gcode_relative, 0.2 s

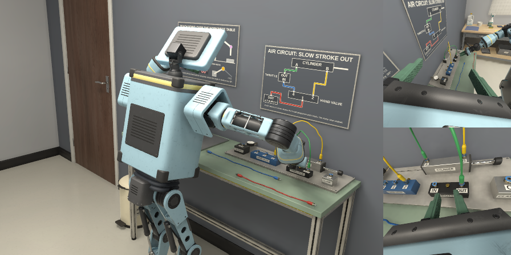R 451 -461 85, 82 23 -52, 26 -97 -1, 30. L 389 159 499, 34 -88 -32, -93 -26 -26, 110. Base. Camera -1138 -1263 812, 68 66 -31, 70 -71 2

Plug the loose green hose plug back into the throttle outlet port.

T1 G91 G1 X9.9 Y33.5 Z1.4 A0.4 B-1.3 C4.1 S30.3
